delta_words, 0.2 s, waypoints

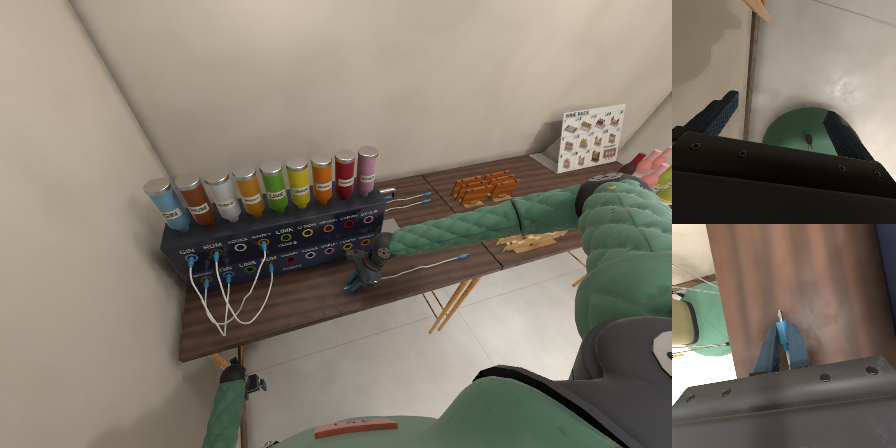R 53 797 463, -48 87 -15, -28 1 96, 12. L -342 1185 217, 0 100 0, 96 0 28, 110. Base. Camera 1614, 0 72 69, 100 0 0

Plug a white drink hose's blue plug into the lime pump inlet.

R left 11 up 27 away 1 cw 4 close 12 L right 0 tipaway 0 B500500500
